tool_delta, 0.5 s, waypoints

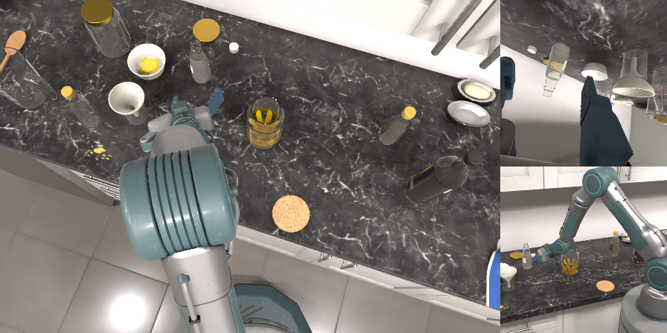R -170 892 446, -23 63 74, -96 -2 -29, 90. Camera 1040, 1 95 30, 100 -1 0

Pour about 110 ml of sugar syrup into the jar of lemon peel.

R514464591500466504500
